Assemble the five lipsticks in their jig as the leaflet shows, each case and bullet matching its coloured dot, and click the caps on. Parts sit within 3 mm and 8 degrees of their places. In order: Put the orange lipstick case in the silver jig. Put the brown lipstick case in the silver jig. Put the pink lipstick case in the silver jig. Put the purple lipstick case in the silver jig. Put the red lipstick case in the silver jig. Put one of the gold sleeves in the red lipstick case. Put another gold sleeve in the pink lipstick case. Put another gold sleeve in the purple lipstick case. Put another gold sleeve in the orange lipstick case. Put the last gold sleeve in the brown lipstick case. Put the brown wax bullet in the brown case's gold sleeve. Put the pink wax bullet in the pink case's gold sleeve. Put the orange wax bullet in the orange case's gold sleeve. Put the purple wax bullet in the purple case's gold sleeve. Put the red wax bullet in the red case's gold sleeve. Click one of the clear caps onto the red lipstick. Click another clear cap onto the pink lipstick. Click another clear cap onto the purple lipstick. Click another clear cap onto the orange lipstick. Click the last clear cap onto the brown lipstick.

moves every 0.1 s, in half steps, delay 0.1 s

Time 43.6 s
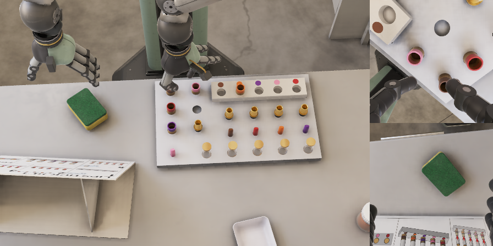C563 R426794434500600500600500503126t500425645i523574647m500574647r477574647e379688483 L492819444504600504426506433033t500526645i523401632m500475646r477401632e554714450

L467518504i500497498
L479512504r500497498
L490506504i500496496
L499502503i500498498r500496496
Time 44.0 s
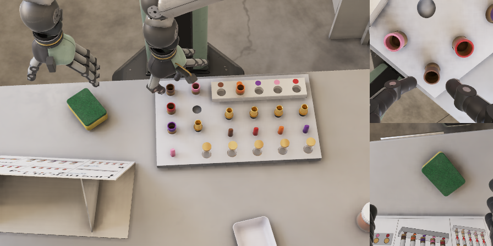C563 R426794434500600500600500503126t500425645i523574647m500574647r477574647e379688483 L486823445504600503426505433033t500526645i523399630m500475646r477400631e549717449

Lr500498498
hold
hold
hold
L503512501t500496500m500503500
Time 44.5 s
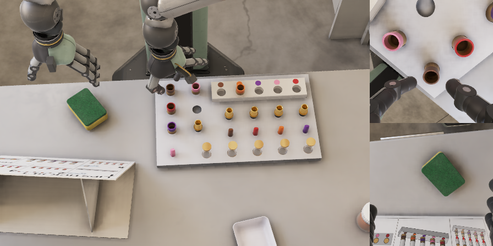C563 R426794434500600500600500503126t500425645i523574647m500574647r477574647e379688483 L486823445504600503426505433033t500526645i523397629m500475646r477398629e549717449

L503524501t500495500m500505500
L504524502502500499500t500495500
L502518503t500495500m500505500
L502510503t500495500m500505500
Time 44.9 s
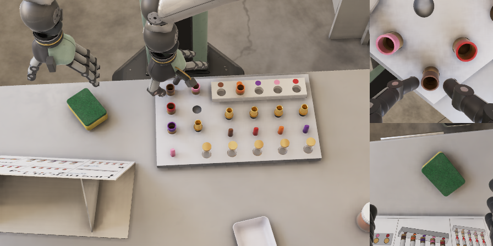C563 R426794434500600500600500502126t500425645i523574647m500574647r477574647e379688483 L486827445504600504426506433025t500522645i523397629m500479646r477398629e548720448

Lt500498499m500503499
Lt500495499i500505504m500507498r500504504
Li500506505m500507498r500506505
L502488503t500495499i500506505r500506505
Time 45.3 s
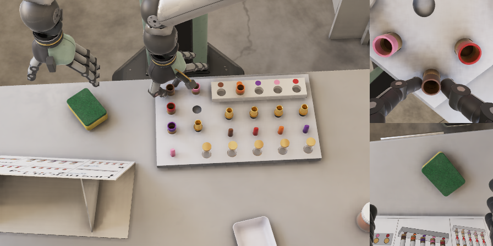C563 R426794434500600500600500502126t500425645i523574647m500574647r477574647e379688483 L486828445504600504426506433018t500519645i523399631m500483646r477399631e548721448

L506474501i500506505r500506505
L519460500i500506505m500506498r500506505
L538452500i500507505m500507498r500506505
L563456498i500506504r500502502e564464519
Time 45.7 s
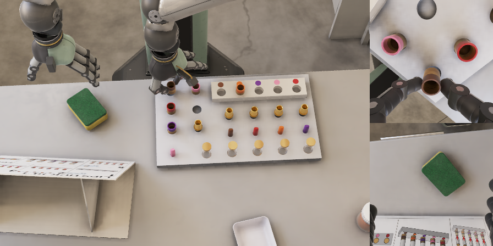C563 R426794434500600500600500503126t500425645i523574647m500574647r477574647e379688483 L489822444504600504426506433017t500518645i523406636m500483646r477406636e553716450

L586468498e579470524
L597482496i500503502
L594496495i500503502
L578506496500500500500
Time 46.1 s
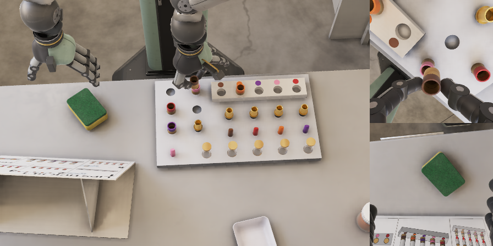C563 R427794434500600500600500503126t500425645i523574647m500574647r477574647e379688483 L507816443504600504426506433017t500518645i523411640m500483646r477409638e571712455

L562514497
L540518501
L523520502
L508514502
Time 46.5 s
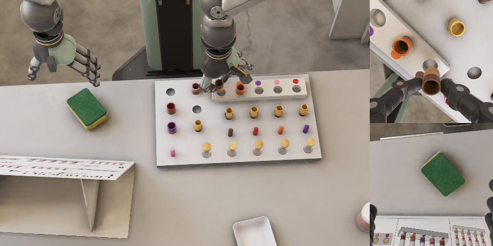C563 R427794434500600500600500502126t500425645i523574647m500574647r477574647e379688483 L519820442504600504426505433017t500518645i523413641m500483646r477409639e579714457

L501508502
hold
hold
hold
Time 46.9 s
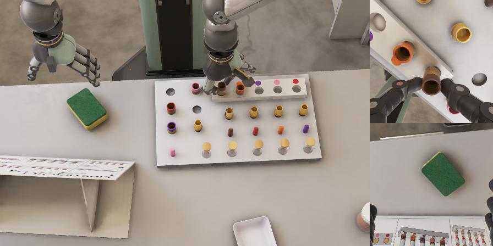C563 R427794434500600500600500503126t500425645i523574647m500574647r477574647e379688483 L519822442504600504426506433017t500518645i523413641m500483646r477409639e579715457

L501500502
hold
L499502503
L499502503
L501504502
L501504502
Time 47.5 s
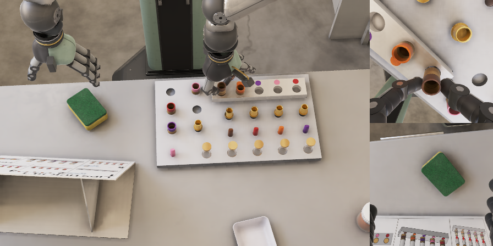C563 R427794434500600500600500503126t500425645i523574647m500574647r477574647e379688483 L519822442504600504426506433017t500518645i523413641m500483646r477409639e578715456

L500506504
L500508504
L501508502
L501508502
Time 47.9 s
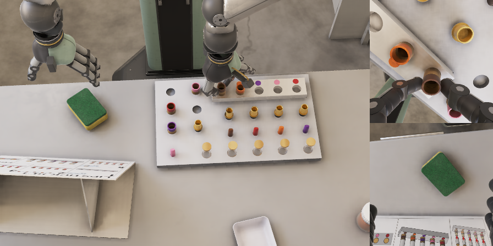C563 R427794434500600500600500503126t500425645i523574647m500574647r477574647e379688483 L519824442504600504426506433017t500518645i523413641m500483646r477409639e578716456

L501508502
L501506502
hold
hold
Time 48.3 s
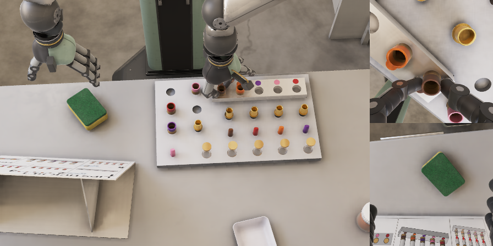C563 R427794434500600500600500503126t500425645i523574647m500574647r477574647e379688483 L519826442504600504426506433017t500518645i523413641m500483646r477409639e578717455

L501498502m500505499r500499499
Lt500499500m500502500
Lt500501500m500499500r500499500
L502496503
L502490503t500501500
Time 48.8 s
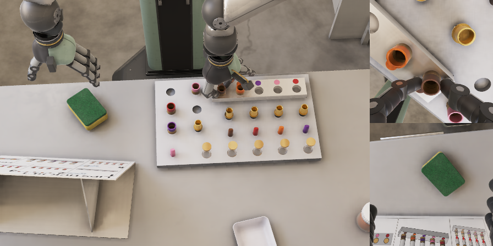C563 R427794434500600500600500502126t500425645i523574647m500574647r477574647e379688483 L519825442504600504426506433020t500519645i523413641m500482647r477410639e578717456

L499482503t500501500m500499500r500499499e498484504
L493472504t500504500m500497500r500501501
L484466508t500507500i500495497m500494500r500497498
L464474511i500490493r500492494
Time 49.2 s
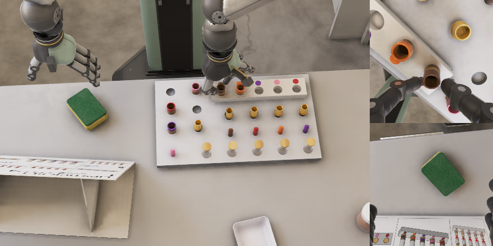C563 R427794434500600500600500503126t500425645i523574647m500574647r477574647e379688483 L518821442504600504426506433023t500521645i523413641m500480647r477409639e578714456

L448490511i500489492m500496500r500493495
L444506512i500491493r500496497
L449516513i500493494r500496496
L464518511i500495495r500495495
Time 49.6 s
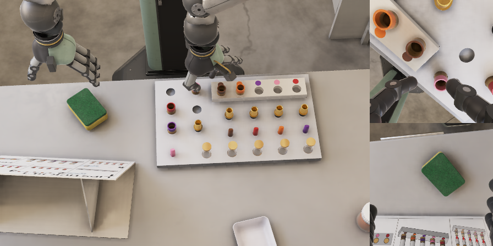C563 R426794434500600500600500502126t500425645i523574647m500574647r477574647e379688483 L506821445504600504426506433033t500526645i523401633m500476647r477402634e567714453

L480516506i500496497r500496496
L492510505r500497498
hold
Lr500497497
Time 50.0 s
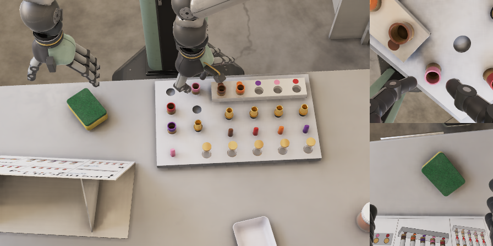C563 R427794434500600500600500503126t500425645i523574647m500574647r477574647e379688483 L503823446504600504426506433033t500527645i523397629m500475647r477401633e564716451

Lr500496496
L503500501t500498500m500502500
L503510501498500501500t500495500m500505500
L502522499
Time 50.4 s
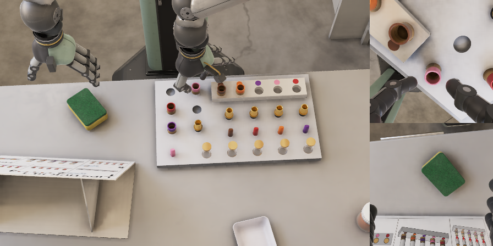C563 R426794434500600500600500503126t500425645i523574647m500574647r477574647e379688483 L503824445504600503426505433031t500525645i523397629m500477647r477398629e565717451

L501524502t500495500m500505500
L501518502t500495500m500505500
L501508502t500498499m500503499
Lt500495498i500502502m500508497r500503503
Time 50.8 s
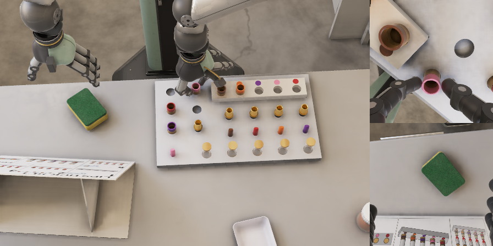C563 R426794434500600500600500502126t500425645i523574647m500574647r477574647e379688483 L503828445504600503426505433020t500520645i523397629m500482647r477398629e564719450

L502500503t500497500i500500499m500502500r500499500
L501498502t500497499i500501500m500504499r500501501
L501488502t500496499i500503503m500506498r500504504
L504474502i500504503m500508498r500506505e503480508
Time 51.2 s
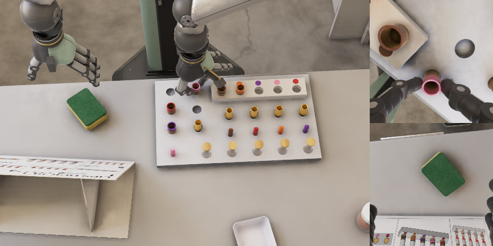C563 R427794434500600500600500503126t500425645i523574647m500574647r477574647e379688483 L503827445504600503426505433018t500519644i523401633m500483646r477400632e564719450

L513458501t500496499i500504503r500505504e514468515
L528446499i500504503m500507498r500504503
L553446502i500506504r500505504
L578456503i500506504r500505504
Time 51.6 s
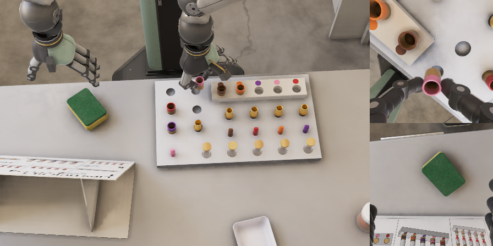C563 R426794434500600500600500503126t500425645i523574647m500574647r477574647e379688483 L509817445504600503426505433017t500519645i523406636m500484646r477405636e571712455

L595470501
L602484500i500505503r500501500
L602494500e580500549
L603504499i500504502e576504549
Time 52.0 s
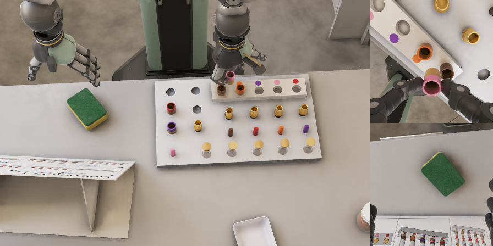C563 R427794434500600500600500503126t500425645i523574647m500574647r477574647e379688483 L530813444503600503426505433017t500519645i523412640m500484646r477411640e590710465

L598512498e569514546
L592520499e560520543
L577522501
L558522502
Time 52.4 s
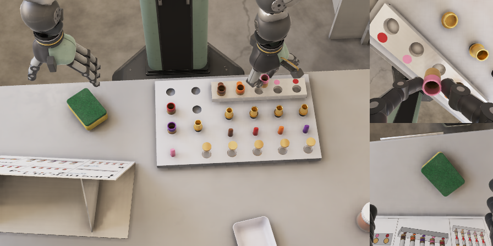C563 R427794434500600500600500502126t500425645i523574647m500574647r477574647e379688483 L549817443503600503426505433017t500519645i523415641m500484646r477413641e605714475

L537522503
L522520501
L509512499
L501504502
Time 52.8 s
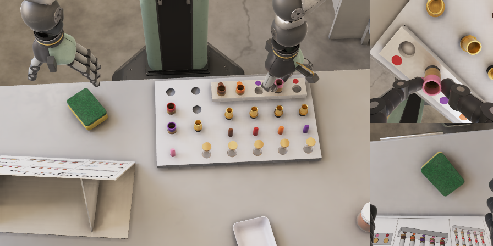C563 R427794434500600500600500502126t500425645i523574647m500574647r477574647e379688483 L555821443503600503426505433017t500519645i523415641m500484646r477413641e608717477

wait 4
L499500503
hold
L499500503
L499500503
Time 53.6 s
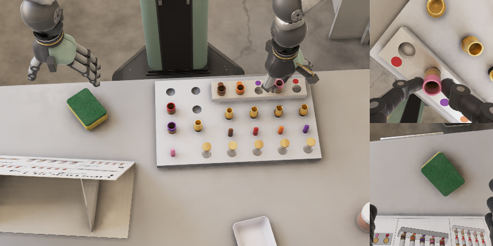C563 R427794434500600500600500503126t500425645i523574647m500574647r477574647e379688483 L555822443504600503426505433017t500519645i523415641m500484646r477413641e608717477

L499502503
L499504503
L499506503
L499508503
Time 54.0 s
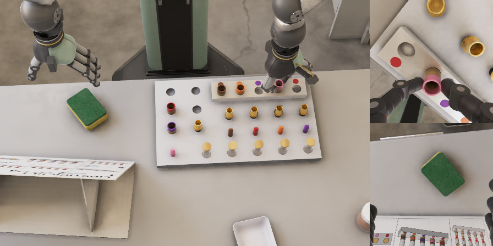C563 R427794434500600500600500503126t500425645i523574647m500574647r477574647e379688483 L555823443504600503426505433017t500519645i523415641m500484646r477413641e608718476

L499508503
L499508503
L499506503
L500504500
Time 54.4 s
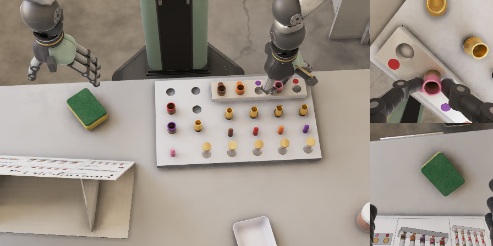C563 R427794434500600500600500503126t500425645i523574647m500574647r477574647e379688483 L555825444504600503426505433017t500519645i523415641m500484646r477413641e608719476

L500502500
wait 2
L499498503t500498499m500503499r500497498
L499496503t500499500m500501500r500499500
Lt500501500m500499500
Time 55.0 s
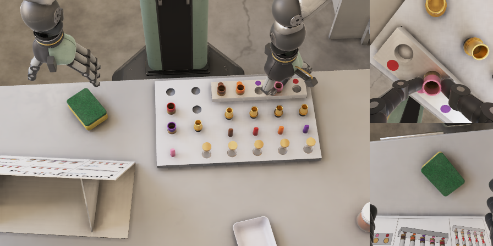C563 R427794434500600500600500502126t500425645i523574647m500574647r477574647e379688483 L555825443504600503426505433018t500519645i523415641m500484647r477413641e608719476

Lt500501500
L501490502t500502500m500499500
L499480503t500502500i500499499m500498500
L492468498t500505500i500498499m500494500
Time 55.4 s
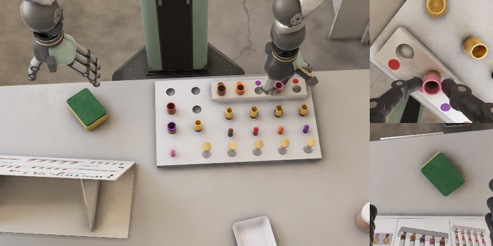C563 R427794434500600500600500503126t500425645i523574647m500574647r477574647e379688483 L555824443504600503426505433021t500521645i523415641m500482647r477412641e608719476

L481458493t500506500i500491494m500493500r500492494
L458458486i500487492r500490493e465470477
L435464479t500503500i500487491r500490493e447470460
L415476471i500491493r500492493e431478447
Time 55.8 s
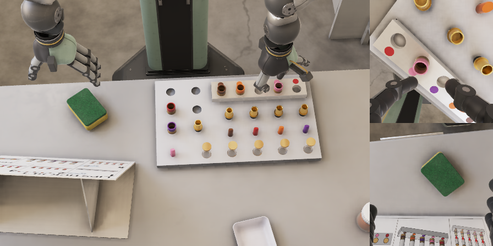C563 R427794434500600500600500503126t500425645i523574647m500574647r477574647e379688483 L547815440504600503426505433033t500526645i523402633m500476647r477403634e601712473

L405486465i500496496r500495495e421486441
L404494464i500496496
L405502465i500498498r500497498
L404510468r500498498
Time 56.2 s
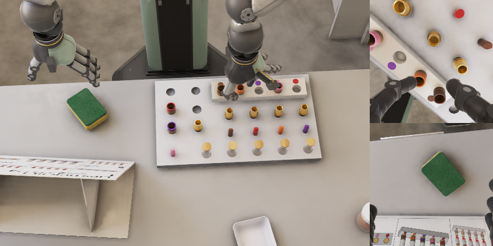C563 R427794434500600500600500502126t500425645i523574647m500574647r477574647e379688483 L526814432504600504426505433034t500527645i523402633m500475647r477402634e583711461

L405514465r500496496
L408516463i500495496r500496496
L411516464e406516467
L418518467e410516474
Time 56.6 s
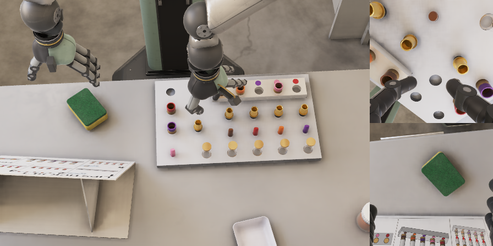C563 R427794434500600500600500502126t500425645i523574647m500574647r477574647e379688483 L505817425504600504426506433034t500527645i523401632m500475647r477398630e563714452

L424518470
L436518477i500498498
L451516481
L468512487
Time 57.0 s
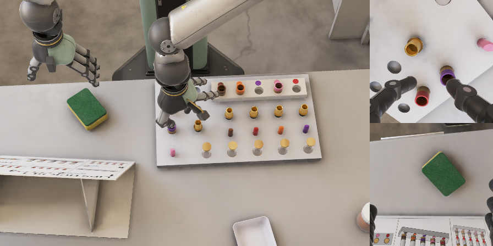C563 R426794434500600500600500502126t500425645i523574647m500574647r477574647e379688483 L490821419504600504426506433034t500527645i523399631m500475647r477398629e547718449

L480508491i500498498
L492504498i500497497
hold
hold
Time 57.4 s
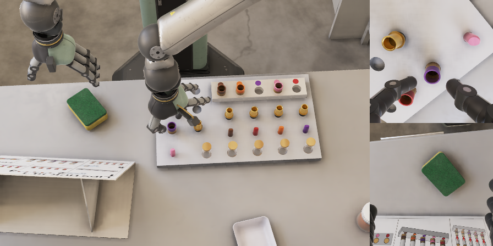C563 R426794434500600500600500503126t500425645i523574647m500574647r477574647e379688483 L487823418504600504426505433034t500527645i523399631m500475647r477397629e544720448

L501498502
L501502502t500498500i500498498m500502500
L503514501t500495500m500505500
L504524500500498500500
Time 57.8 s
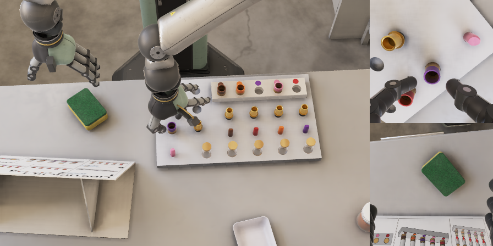C563 R426794434500600500600500503126t500425645i523574647m500574647r477574647e379688483 L487824417504600503426505433031t500525645i523400631m500477647r477397629e544720448

L504526500t500495500m500505500
L503520501t500495500m500505500
L501510502t500499500m500502500
Lt500496499i500499499m500507498r500503503
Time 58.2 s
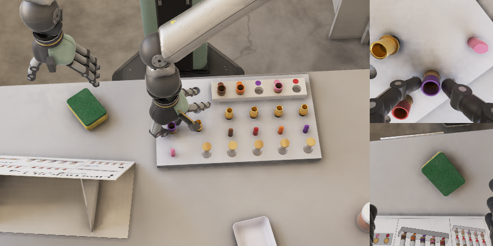C563 R426794434500600500600500502126t500425645i523574647m500574647r477574647e379688483 L488829417504600504427505432021t500521645i523400632m500482647r477397629e544723447

Lt500495498i500502502m500508497r500505504
L502496503i500504503r500506505
L502486503i500504503r500506505
L505474504i500504503r500506505
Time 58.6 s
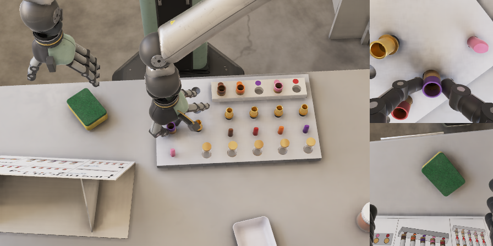C563 R426794434500600500600500503126t500425645i523574647m500574647r477574647e379688483 L488828417504600503427505432017t500519644i523404635m500484646r477403633e544723447

L514460510t500496499i500505504r500507505
L527450516i500506504r500507505
L552450526i500503502r500506504
L575456536r500505503
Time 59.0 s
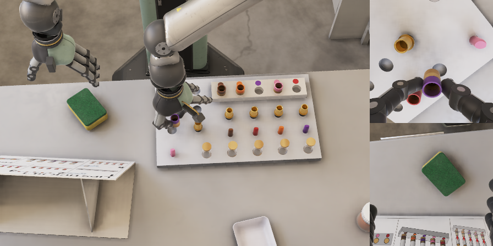C563 R426794434500600500600500503126t500425645i523574647m500574647r477574647e379688483 L494818420504600503427505432017t500519644i523410639m500484646r477410639e552716450

L586466543i500502501e584468525
L590476545
L593484546r500503501
L592488544i500503501
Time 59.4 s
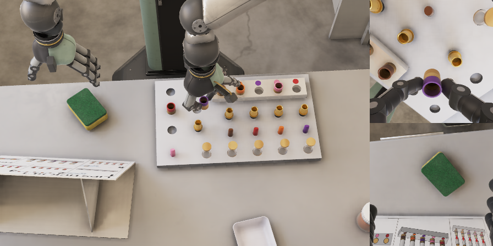C563 R427794434500600500600500503126t500425645i523574647m500574647r477574647e379688483 L513813429503600503427505432017t500519644i523412640m500484646r477414641e572711456

L590494545
L589502548i500503502
L584510544e573504541
L574516539e561508537
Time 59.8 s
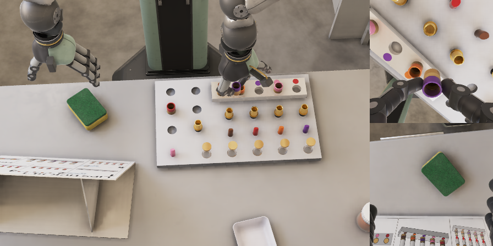C563 R427794434500600500600500502126t500425645i523574647m500574647r477574647e379688483 L532813438503600503427505432017t500519644i523414641m500484646r477416642e590711465

L560522531e546514528
L544528524
L527528516
L513524509
